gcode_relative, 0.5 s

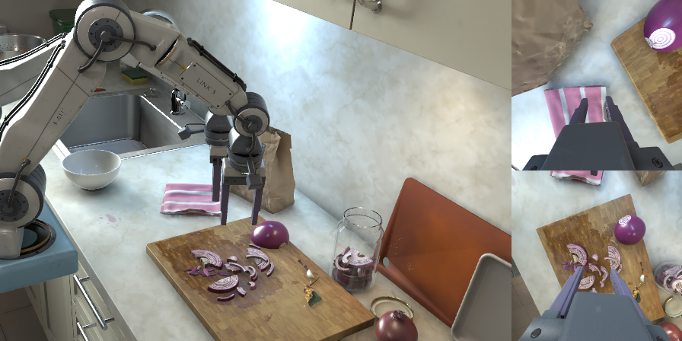R 689 -285 137, 6 13 -99, 91 -42 0, 51. L 773 -45 58, 0 0 -100, -47 -88 0, 33. Camera 106 -1168 780, 51 73 -45, 84 -54 8

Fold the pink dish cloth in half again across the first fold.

T2 G91 G1 X-34.2 Y76.3 Z50.9 A-0.1 B-0.1 C0.0 S44.4
